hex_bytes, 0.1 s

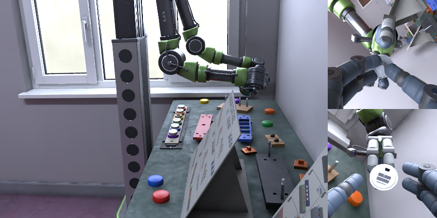R 407 358 1542, 44 4 90, 60 -76 -26, 50, tips 0 -34 146, 12 33 146, -12 33 146. L 421 364 1568, -44 -10 -89, 58 72 -37, 6, tips 0 12 145, 12 -10 145, -12 -13 146. Base. Camera 557, -1 29 96, 100 5 0

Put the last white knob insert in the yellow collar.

8008008008008008009B1800800800800800800800800800800800800800800800FFF800800800800800800800800800800800800
